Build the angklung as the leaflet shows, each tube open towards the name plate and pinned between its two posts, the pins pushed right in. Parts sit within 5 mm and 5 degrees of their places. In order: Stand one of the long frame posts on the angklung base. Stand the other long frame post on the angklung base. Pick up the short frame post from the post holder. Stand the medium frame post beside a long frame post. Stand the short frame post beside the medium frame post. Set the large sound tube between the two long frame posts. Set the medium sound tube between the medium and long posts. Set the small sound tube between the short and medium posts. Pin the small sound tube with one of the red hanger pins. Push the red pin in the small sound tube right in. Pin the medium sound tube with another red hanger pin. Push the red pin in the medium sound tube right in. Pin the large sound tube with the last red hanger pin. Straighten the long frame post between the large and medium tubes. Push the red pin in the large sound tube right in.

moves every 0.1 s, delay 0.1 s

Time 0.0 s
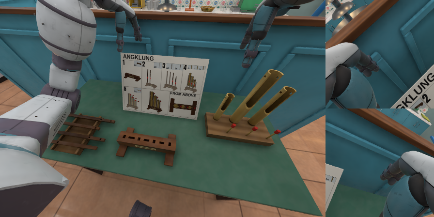C550 R567537342500600500542500591119t521486652i530630654m506630655e635545263 L461546389500600500458500409119t521514652i530370654m506370654e392582332 E526550

hold
B497500502
B487500507
B475501514
B463501520
B452501526
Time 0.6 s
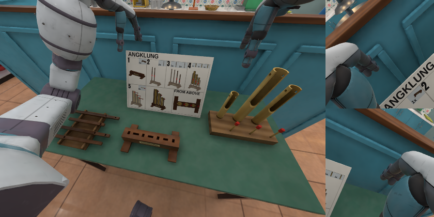C550 R567537341499600499542501591119t521486652i530630654m506630655e636545262 L461546389499600499458499409119t521514652i530370654m506370654e393582334 E526550

B444500531
B439500534
B437500535
B436500535
B439500534
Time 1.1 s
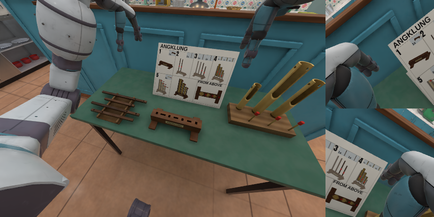C550 R567537342500600500542500591119t521486652i530630654m506630655e637545264 L461546389500600500458500409119t521514652i530370654m506370654e395582336 E526550

B444500531
B451501527
B460501522
B472500516
B484500509
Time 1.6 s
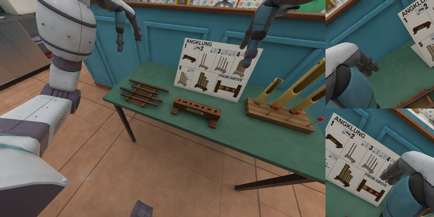C550 R567536342500600500542500591119t521486652i530630654m506630655e636545264 L461545389501600500458501409119t521514652i530370654m506370654e392582333 E526550

hold
hold
hold
hold
hold
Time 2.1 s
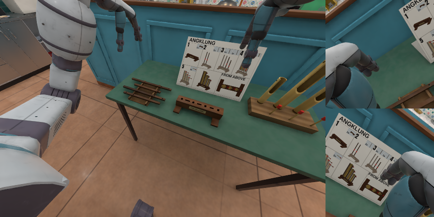C550 R567537342500600500542500591119t521486652i530630654m506630655e635545262 L461546389500600500458500409119t521514652i530370654m506370654e391582331 E526550

hold
hold
hold
hold
hold
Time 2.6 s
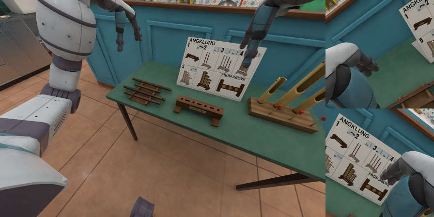C550 R567537342500600500542500591119t521486652i530630654m506630655e635545263 L461546389500600500458500409119t521514652i530370654m506370654e391582332 E526550

E494496
E474483
E444463
E419447
E411442
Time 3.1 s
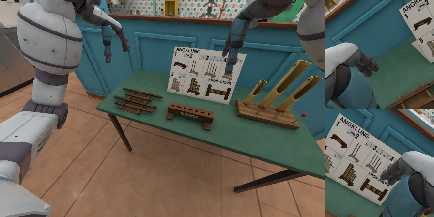C545 R551539349500600500530500596119t521486652i530630654m506630655e629547280 L440547381500600500470500404119t521514652i530370654m506370654e379584315 E518545

E426452
hold
hold
hold
hold
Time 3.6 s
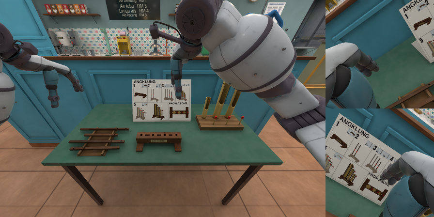C534 R513543356500600500500500600119t521486652i530630654m506630655e608551314 L397552354500600500500500400119t521514652i530370654m506370654e359588273 E500533

hold
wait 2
R500501500t500502501i500498501m500497500e503497499 L500501500t500498501i500502501m500503500e496498496
R500502499500499500500t500506501i500494501m500494500e507493497 L500503499t500494501i500506501m500506500e492496492
R500504498500498500500t500509501i500491501m500491500e509493496 L501505499t500491501i500509501m500509500e491496490
R501506498500498500500t500510501i500490500m500489500e510495495 L501508499t500490501i500510500m500511500e491497488
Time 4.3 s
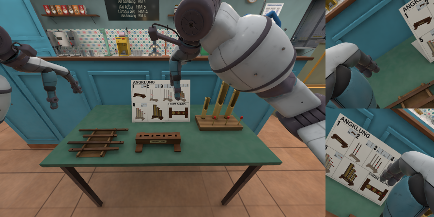C533 R513544356500600500498500600115t522491653i530625655m506626654e609550314 L397553354500600500501500400114t522509653i530375655m506374654e357587271 E500533

R501509498500497500500t500511500i500490500m500489500e512496494 L501511499t500490500i500510500m500511500e490499486
R501511497500496501500t500511500i500490500m500489500e513497492 L501513499t500489500i500510500m500511500e489499484
R502513496500496501500t500511500i500490500m500489500e516495490 L500516499t500489500i500510500m500511500e486497480
R502515495500495500500t500510500i500489500m500489500e518492489 L499517498t500489500i500511500m500511500e484493477
R501517494500494500500t500511500i500489500m500489500e519493488 L500520498t500489500i500511500m500511500e483492475
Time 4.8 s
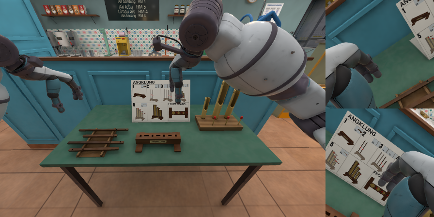C533 R513550354500600500492500600082t522507653i530609655m506609654e616547310 L397560353500600500501500400081t522493653i530391655m506391654e351585263 E500533

R500518494500493501500t500510500i500489500m500489500e516501489 L501522499t500490500i500511500m500511500e483491474
R501519494500493501500t500510500i500489500m500489500 L502525500t500490500i500511500m500511500e485492476
R503520494499493500500t500509500i500489500m500489500 L502524500t500491500i500511500m500512500e490498480
R502520494499493500500t500509500i500489500m500488500 L502524500t500491500i500511500m500512500
R501520494500493501500t500509500i500494500m500495500 L501524500t500491500i500506500m500505500
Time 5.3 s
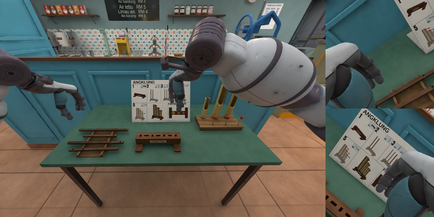C533 R514560351501600500479500598050t522522653i530591655m506592655e624549305 L398572353500600500501500400049t522478653i530409655m506409655e343582250 E500533

R500521493500493501500t500509500i500495500m500495500 L502524499t500491500i500505500m500505500
R499521493500493500500t500501499i500496499 L503522499t500498499i500504499
R500521494500493500500t501509498i500490498m500494499 L502522499t501491498i500510498m500507499
R501520494500493500500t500501500i500499500m500498500 L502523499t500499500i500501500m500501500
R501521494500493500500t500504500i500499500m500499500e506517491 L503523498t500495500i500502500m500501500
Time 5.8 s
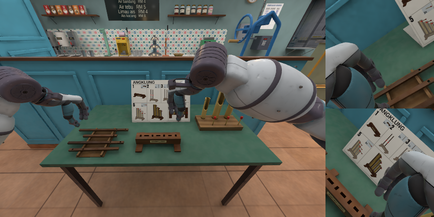C533 R514571348500600500466500594030t522532652i530580654m506584654e629556300 L399585352500600500501500400029t522468652i530420654m506417654e343586244 E500533

R501521495500493500500t500511498i500495499m500496499e507518490 L502522497t500488498i500505499m500503499
R502522495500493501500t499499500i500502500m500501500 L502522498t499501500i500498500m500499500
R502520495500493501500 L502522498i500496501
R501520495499493500500 L503523499
R500519495500494500500t500497501 L502523500t500504501
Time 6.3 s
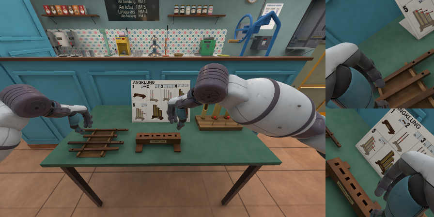C533 R515583345500600500453500588030t521533653i530583654m506584654e633565295 L400597351500600500501500400029t521466653i530417654m506417654e343590238 E500533

R501518495500494500500 L501521501
R502516495500495500500 L501519500
R501514495500495500500 L502517499
R500512495500496500500 L501515499
R500510496500497500500 L500512499
